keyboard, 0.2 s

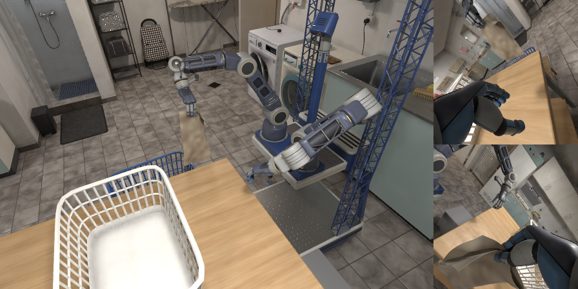R -147 645 1031, 4 99 -10, 40 -10 -91, 0, tips 12 32 106, 16 44 106, 2 41 107, -11 39 102. L 120 792 744, -8 100 4, 90 9 -43, 48, tips 13 -9 105, 18 -69 106, 4 -69 106, -10 -70 102. Camera 1825, -4 63 78, 100 6 0

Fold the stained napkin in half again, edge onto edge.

R> a7 f2 w14
